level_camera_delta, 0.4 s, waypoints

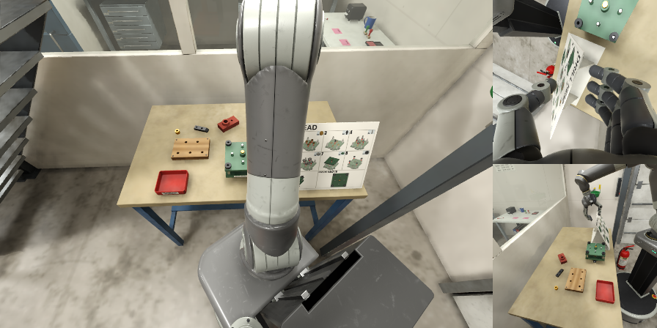R 142 467 577, 10 95 -31, -30 33 90, 54, tips 0 -45 176, 30 33 178, 0 33 178, -30 33 178. Base. Head -36 55. Camera 795, 0 82 57, 100 0 0

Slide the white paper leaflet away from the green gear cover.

R546515509491526498489t500509500i500498500m500498500r500498500 B500500500
